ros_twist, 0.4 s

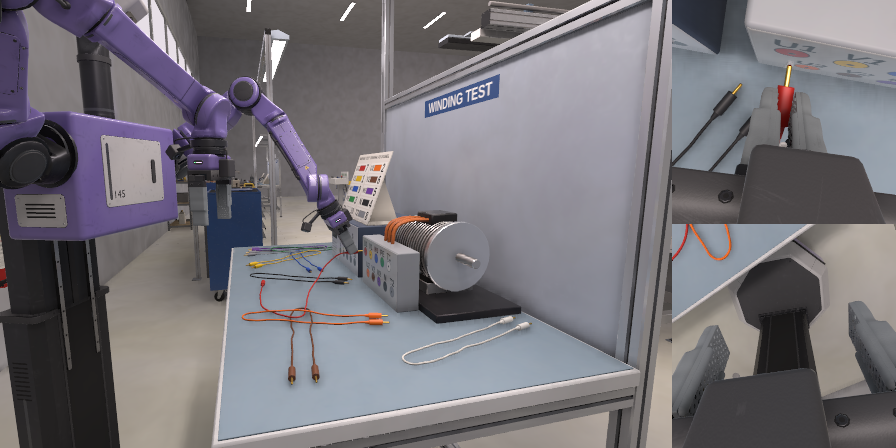R 350 -78 259, 0 0 -100, 0 -100 0, 94. L 594 301 117, 45 19 -87, 39 -92 0, 11. Base. Camera 708 -796 351, -14 98 -14, 99 14 -1

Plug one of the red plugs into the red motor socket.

right_twist: {linear: {x: 0.000, y: 0.000, z: 0.000}, angular: {x: 0.00, y: 0.00, z: 0.00}}
right_gripper: {position: 0.094}
left_twist: {linear: {x: 0.039, y: 0.018, z: 0.001}, angular: {x: 0.00, y: 0.00, z: 0.00}}
left_gripper: {position: 0.000}
cmd_vel: {linear: {x: 0.000, y: 0.000}, angular: {z: 0.000}}
